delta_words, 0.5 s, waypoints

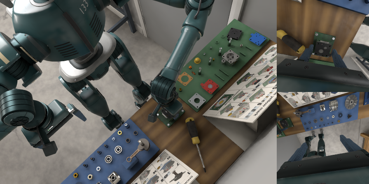R -333 590 162, 0 100 0, -74 0 -67, 110. L -52 839 294, 0 100 0, -68 0 74, 62. Base. Camera 888, -18 89 41, 98 20 0

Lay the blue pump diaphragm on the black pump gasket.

L right 4 up 21 away 3 tipaway 0 B500500500
